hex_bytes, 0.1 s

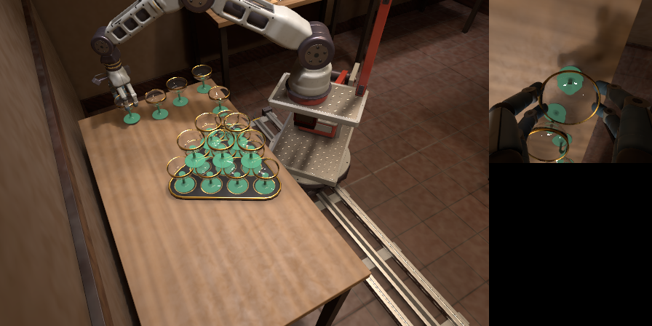R -492 826 1081, 0 100 0, -65 0 76, 72, tips 18 -46 147, 18 42 147, -18 41 147, -18 -44 147. Base. Camera 927, -2 75 67, 100 2 0

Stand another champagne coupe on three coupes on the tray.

80080074D8008008008C8800800800800800800800800800800800800800800800
